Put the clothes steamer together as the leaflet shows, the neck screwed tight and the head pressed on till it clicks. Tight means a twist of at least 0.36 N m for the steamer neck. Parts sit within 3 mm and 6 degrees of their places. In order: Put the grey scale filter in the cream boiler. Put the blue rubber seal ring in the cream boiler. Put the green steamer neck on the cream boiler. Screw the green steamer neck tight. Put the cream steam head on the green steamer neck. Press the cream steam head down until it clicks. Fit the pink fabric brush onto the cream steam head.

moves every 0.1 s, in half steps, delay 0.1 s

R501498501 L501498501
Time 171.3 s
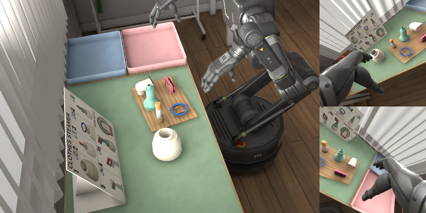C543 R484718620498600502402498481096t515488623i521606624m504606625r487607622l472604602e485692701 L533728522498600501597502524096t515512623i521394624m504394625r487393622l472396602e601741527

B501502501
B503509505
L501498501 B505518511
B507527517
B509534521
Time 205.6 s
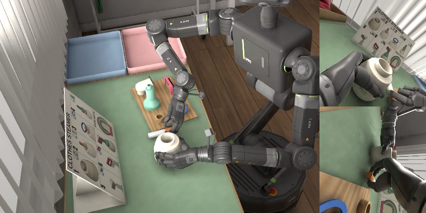C543 R482790523440578486513493401020t515530624i524565625m506563625r490541559l479541553e473730622 L479781492432524569572501570096t515519620i521401626m504400627r488399622l472403606e606788478

R497460500495510472500
R497458500494510470500 Li499514503m499506500
R497458500495510472500
R497470500496508482500
hold
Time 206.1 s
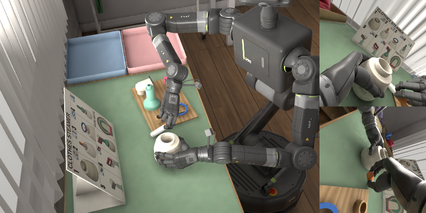C543 R481781522459590487502486401019t515530624i524565625m506562625r490541559l478541553e473723626 L479781492432524569572501570096t515519620i521402627m504400627r488399622l472403606e606788478

Rt501505499
hold
hold
R497492500500500492500
R490486498502500482500
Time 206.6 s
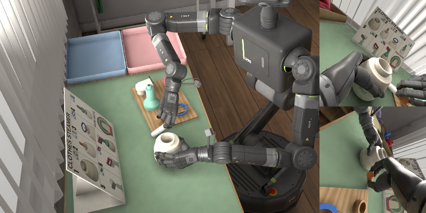C543 R481780522463592487500486401019t515530624i524565625m506562624r490541559l478541553e473722627 L479781492432524569572501570096t515519620i521402627m504400627r488399622l472403606e606788478

R483482497502500476500
R482482495504500472500
R477480497504500469500
R473478498504500466500
R472480499504500463500
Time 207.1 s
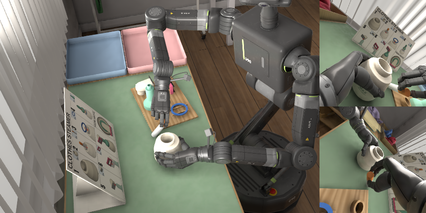C543 R477776521485598490497489401019t515530624i524565625m506562624r490541559l478541553e473718627 L479781492432524569572501570096t515519620i521402627m504400627r488399622l472403606e606788478

R470480498502500462500t501505499i499496499m500500501
R470480498504500460500e499512490
R469476499504500460500e498514483
R470470498502502462500e498514480
R472466496501506463500t501504499
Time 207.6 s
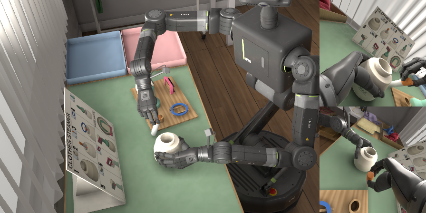C543 R470771521515599492494493400019t515530624i524565625m506562625r490541559l478541553e473719625 L479781492432524569572501570096t515519620i521402627m504400627r488399622l472403606e606788478

R475456497501508466500t501503500i500497500
R477450497502508470500r500500501l500500501
R482448498502510473500
R486444497501512477500i499496499m500498499l501499501
R494442497500512486500t501503499i499497499r500500501l501499501
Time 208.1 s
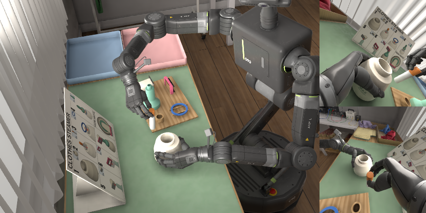C543 R464758520544589491485498401019t515530625i524565626m506562625r490541560l478541554e473721620 L479781492432524569572501570096t515519620i521402627m504400627r488399622l472403606e606788478

R503438494502512496500t501502499m500499499r500500502l501499502e501466501
R510434493501512501500e503458506
R513434490500514500500t500502500i500498500m500501501r500499502l500500502e504460507
R516438482500514500500
R519444471500514500500r500500501
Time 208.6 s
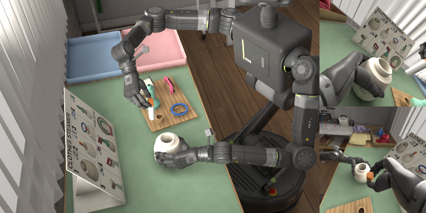C543 R465744518546588487475499403019t516529624i523565625m506561625r490541562l479540556e473713621 L479781492432524569572501570096t515519620i521402627m504400627r488399622l472403606e606788478

R528454457500514500500m500499499r500500501
R534466448500514500500i500499499l501500501
R535486447500512500500t500502499r500500501
R535498447499512501500e505478470
R531508451499514501500r500500501
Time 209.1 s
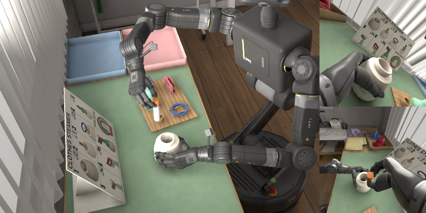C543 R472735506544588481463499407019t515529625i524565625m506561625r490541564l479540558e474706615 L479781492432524569572501570096t515519620i521402627m504400627r488399622l472403606e606788478

R528510454499512501500
R525516460500510500500t500504499i500498500
R522516465500510500500t501505499i500497500m500499500r500500499l500500499
R519520474500510500500r500500497l500500498
R515520481500508500500
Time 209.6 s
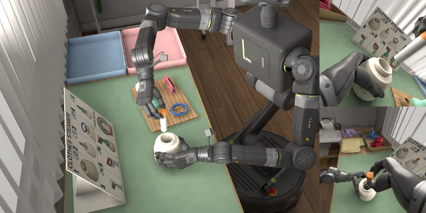C543 R478738495542588477454499411019t515530624i524565626m506562625r490541564l479540558e475703608 L479781492432524569572501570096t515519620i521402627m504400627r488399622l472403606e606788478

R509520489t501503500
R504514496t500502500i499498499
Rr500500501l500500501
hold
Rt500502499i500499500m500501500r500500502
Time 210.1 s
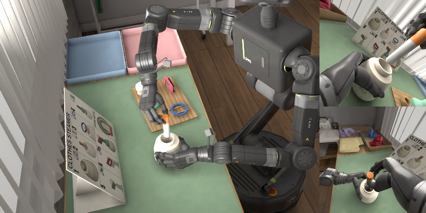C543 R479742493542588476451499413019t515529625i524565625m506561625r490540562l479540556e475704606 L479781492432524569572501570096t515519620i521402627m504400627r488399622l472403606e606788478

hold
Rl500500501
R500500500m500499500r500500501
R500504500
R499510501
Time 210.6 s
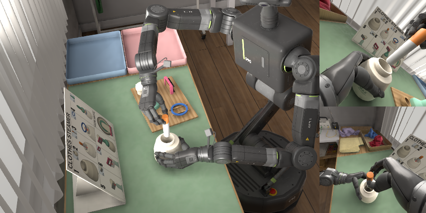C543 R479743493541588476451499413020t515529624i524565626m506562625r490540564l478540558e475704606 L479781492432524569572501570096t515519620i521402627m504400627r488399622l472403606e606788478

R499518501500500497500
R499524501t501501500e497512497
R499528499500500497500e499510496
R500532500
R500534500500500497500
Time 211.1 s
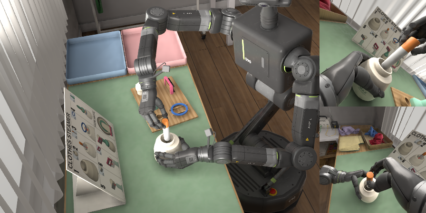C543 R479749493543587476452500413020t515529624i524565626m506561625r490540564l478540558e475706606 L479781492432524569572501570096t515519620i521402627m504400627r488399622l472403606e606788478

R499538501
R499538499l501499501
R501536499
R501536499
R501530501
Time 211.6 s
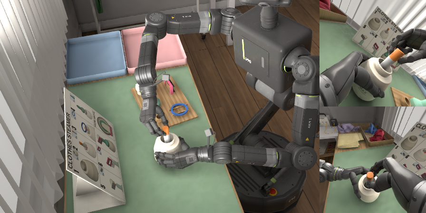C543 R478757493544586476452501413020t516529624i524565626m506561625r490540565l479539559e474712605 L479781492432524569572501570096t515519620i521402627m504400627r488399622l472403606e606788478

R500526503
R500518503
R501514501
hold
R503500500
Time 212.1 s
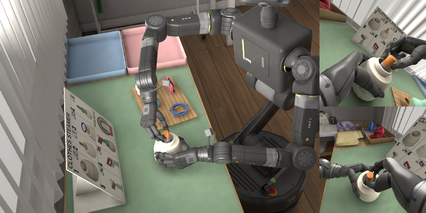C543 R478764493544587476451501413020t516529624i524565626m506561625r490540565l479539559e474715605 L479781492432524569572501570096t515519620i521402627m504400627r488399622l472403606e606788478

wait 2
R500498500t500501500i500499500
Rt499500500i500499500
Rt500499500i500501500m500501500
Rt500498500i500502500m500502500
Rt501497500i500503500m500503500
Rt500495500i500505500m500508500
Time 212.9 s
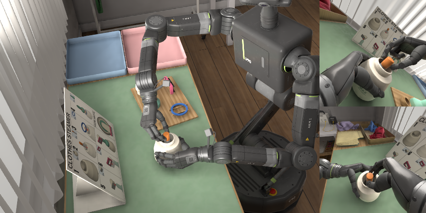C543 R478764493544587476451501413022t515528624i524566626m506562625r490540565l479539559e474716605 L479781492432524569572501570096t515519620i521402627m504400627r488399622l472403606e606788478

Rr500500501
Rm500506500l500500501
Rm500504501r500500501
Rm500504501
hold
Rm500504501
Rm500504501
hold
Rm500504502
Rt500498500i500502500m500507502
R501496501t500492500i500508500m500514501
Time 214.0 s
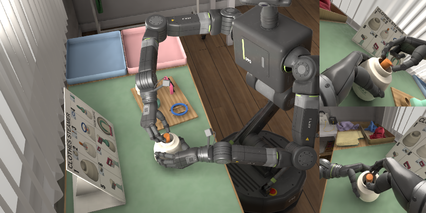C543 R478764493544587476452501413033t515523624i524571626m506569625r490540566l479539560e474716605 L479781492432524569572501570096t516519620i521402627m504400627r488399622l472403606e606788478

R501490501t500487500i500513500m500522500
R501484501t500483500i500516500m499529499
R503476503t500482500i500517500m500517499e501482501
R503470506501498501500t500482500i500517500m500511500
R504466510503494506500
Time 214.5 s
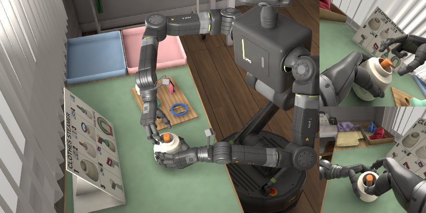C543 R478762493544587476451501413074t515505625i524589626m506598625r490540566l479539560e474714605 L479781492432524569572501570096t516519620i521402626m504400627r488399622l472403606e606788478

R505462511501490507500m500502500
R507458516501490510500
R508460523501490510500
R511460531501488510500
R510468540501488510500
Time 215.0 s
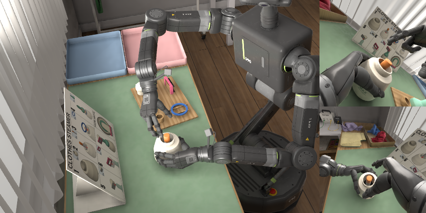C543 R479753497540590480458499409094t515493624i524601626m506601625r490540566l479539560e474709608 L479781492432524569572501570096t516519620i521402626m504400627r488399622l472403606e606788478

R512472547503488511500
R514478556503488511500e502480545
R518480560501486513500e503482552
R518490563501486513500e504488554
R517494564502484514500
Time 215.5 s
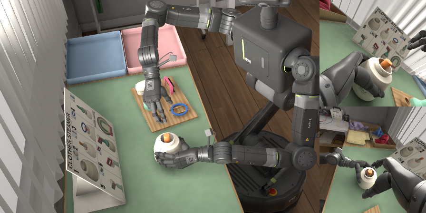C543 R482747509532594485468496405094t515493624i524601626m506601625r490540566l479539560e474704619 L479781492432524569572501570096t516519620i521402627m504400626r488399622l472403606e606789478

R517500567504484513500
R518506568504486513500
R518510566503486511500
R520514564503486511500
R520520564504486513500
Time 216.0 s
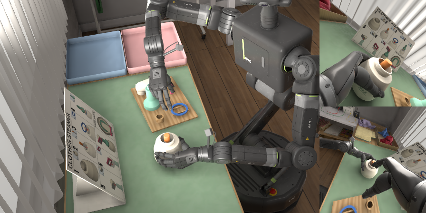C543 R486748527522597490481495402094t515493624i524601626m506601625r490540566l479539560e476704634 L479781492432524569572501570096t515519620i521402626m504400626r488398622l472403606e606788478

R521526563502486514500
R520534561501486513500
R520540558503486511500
R516544551503486511500e515516541
R515548544503486511500e513512531
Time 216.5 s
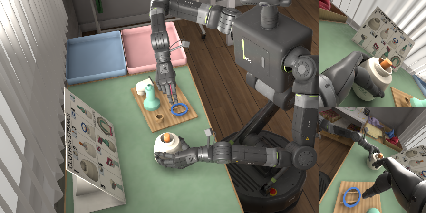C543 R491756543512599494493495400094t515493624i524601626m506601625r490540566l479539560e479709648 L479781492432524569572501570096t515519620i521402626m504400626r488398622l472403606e606788478

R512550538503488511500
R509552533503488511500
R508552526501488510500
R509552519503490509500
R508552514503492509500
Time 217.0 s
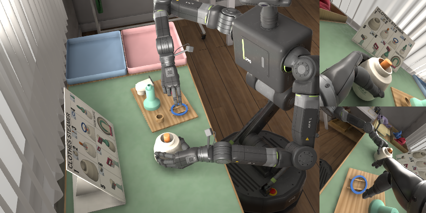C543 R493769553503600496505496400094t515493624i524601626m506601625r490540566l479539560e482713655 L479781492432524569572501570096t515519620i521402626m504400626r488398622l472403606e606788478

R507552510503492509500
R504548507
R501542504
R499538501
R499534499
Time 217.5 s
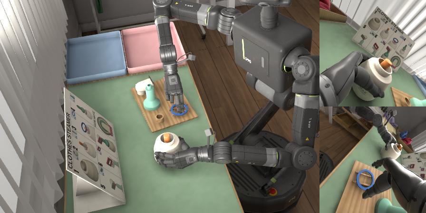C543 R494782555498600498511498401094t515493624i524601626m506601625r490540566l479539560e482718655 L479781492432524569572501570096t515519620i521402626m504400626r488398622l472403606e606788478

R501528499e496504493
R503524500
R503518500
R503512500
R501504499
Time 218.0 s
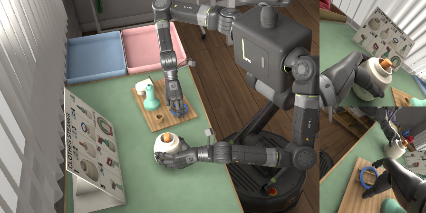C543 R494790555498600498511498401094t515493624i524601626m506601625r490540566l479539560e481720654 L479781492432524569572501570096t515519620i521402626m504400626r488398622l472403606e606788478

hold
hold
R503498500t500502500m500496500
R504498499t500507500i500494499m500494500
Rt500510500i500490500
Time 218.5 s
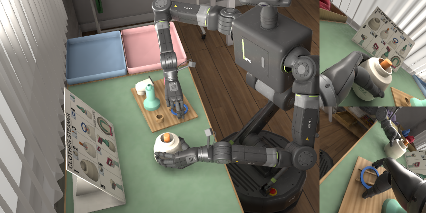C543 R494790555498600498510498401093t515493625i524601626m506601625r490540566l479539560e481720654 L479781492432524569572501570096t515519620i521402626m504400626r488398622l472403606e606788478

Rt500503499i500492499m500494500
Rt500503500m500494501
Rt500503500m500497500
Rt500510500i499497500m500496500r500500497l500500498
Rm500497500l501500497
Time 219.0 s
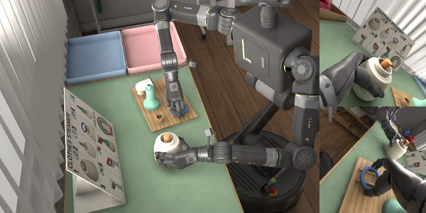C543 R494790555498600498510498401075t515502624i524591625m506591625r490540566l479539560e481720654 L479781492432524569572501570096t515519620i521402626m504400626r488398622l472403606e606788478

Ri500495500m500496500r500500497
Rt500504500i500496500m500497500r500500497l501501497
Rt500503501
Ri500498501m500499500r500501498l500501499
Rt501503501r500501500
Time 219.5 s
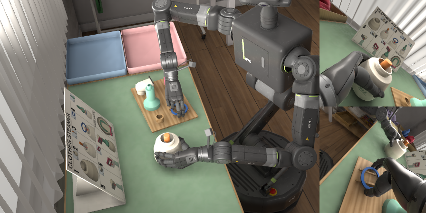C543 R494790555498600498510498401073t515503624i524590625m506590625r490540561l479540555e481720654 L479781492432524569572501570096t515519620i521402626m504400626r488398622l472403606e606788478

Rr500500501l500500501
Rt501506500i499496500m500498500
R503496500t500508500i499495500m500497500r500500499l500500499
R501492501t500508500r500501498l500501498
R500486500
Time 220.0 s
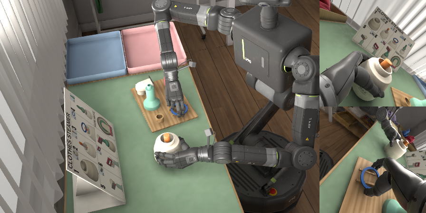C543 R494790555498600498510498401072t515503625i524590626m506590625r490541561l479540555e481720654 L479781492432524569572501570096t515519620i521402626m504400626r488398622l472403606e606788478

R500480500t500506500i500497500r499501498l500501498
R501482499t500504500i500498500m500498500l500500499
Rt500503500m500499500r500500501l500499501
Rt500503500i500498500
Rt500502500r500499503l501499502
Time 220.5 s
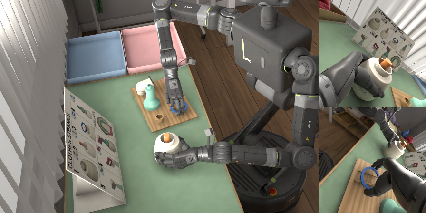C543 R494787555498600498510498401073t515503624i524591625m506590625r490541560l478540554e481719655 L479781492432524569572501570096t515519620i521402626m504400626r488398622l472403606e606788478

Ri500499500l501500502
Rm501500500r500499502l501500502
R501492499500502500500r500500502l500500502
R501486499500504500500r500500502
R500478497500506500500t500502500
R502472496500508500500m499500500l500500501
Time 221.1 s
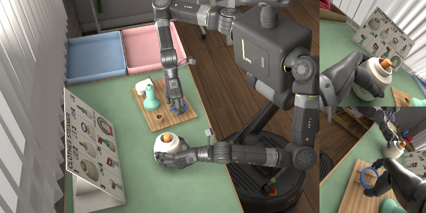C543 R494786555498600498510498400074t515502624i524591625m507591625r490540563l479540557e482719655 L479781492432524569572501570096t515519620i521402626m504400626r488398622l472403606e606788478

R500464492500508500500r500500501
R500458489500508500500
R499454482500508500500m500499500
R498452477500510500500e493474481
R495450469500510500500
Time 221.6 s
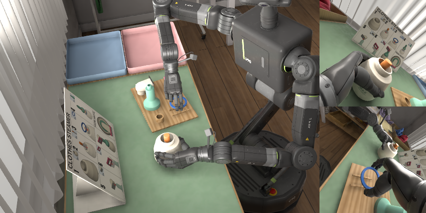C543 R494777553498600498502498400074t515502624i524591625m506591625r490541565l478540558e481716654 L479781492432524569572501570096t515519620i521402626m504400626r488398622l472403606e606788478

R495448463500510500500
R495446455500510500500
R493448449501510501500
R491452445501510501500
R487456440500510500500
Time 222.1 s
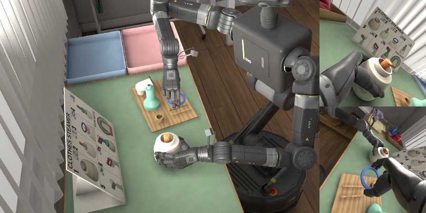C543 R492765543498600498493498400074t515502624i524591625m506591625r490541565l478540558e478709645 L479781492432524569571501570096t515519620i521402626m504400626r488398622l472403606e606789478

R485460435499510501500
R483466430499512501500e490474432
R486472428499512501500e493474429
R488476426500512500500e496476426
R486480425500510500500
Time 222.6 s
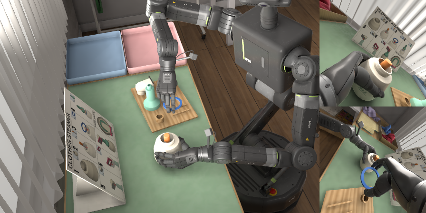C543 R488756528497600498484498401074t515502624i524591625m506591625r490541565l478540558e475702628 L479781492432524569572501570096t515519620i521402626m504400626r488398622l472403606e606788478

R488482426499510501500
R489490430499510501500
R489494433499512501500
R486502436499512501500
R486510439499510501500
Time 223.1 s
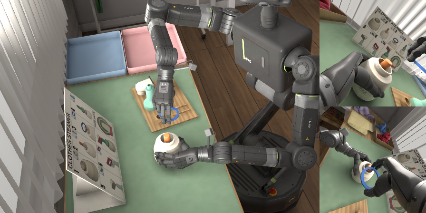C543 R484752507497600499474498403074t515502624i524591625m506591625r490541565l478540558e476700610 L479781492432524569572501570096t515519620i521402627m504400626r488398622l472403606e606788478

R489520445500508500500e508506442
R491528450500510500500e510506446
R494534464499510501500
R498536480499508501500
R499534493499508501500
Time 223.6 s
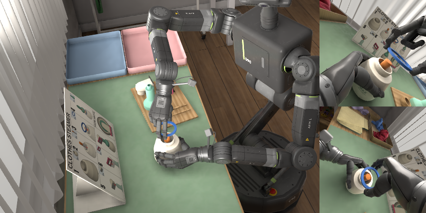C543 R481757494497600499467499406074t515502624i524591625m506591625r490541565l478540558e478702596 L479781492432524569572501570096t515519620i521402627m504400626r488398622l472403606e606788478

R500530497499508501500
R501522499500506500500
R501516501500506500500
hold
hold
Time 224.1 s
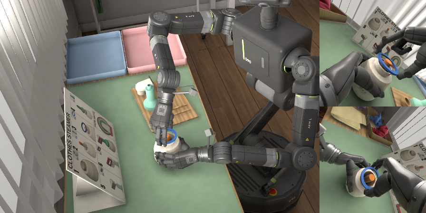C543 R481765492497600499460498408074t515502624i524591625m506591625r490541565l478540558e478705594 L479781492432524569572501570096t515519620i521402627m504400626r488398622l472403606e606788478

hold
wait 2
R501500499
hold
R503502500
R501502501
